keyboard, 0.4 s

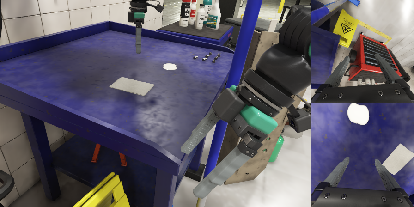R -55 269 902, 0 100 0, 10 0 -99, 80. L 80 268 256, -48 88 -5, 10 0 -99, 80. Base. Camera 1224, 3 51 86, 100 -6 0

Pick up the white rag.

-
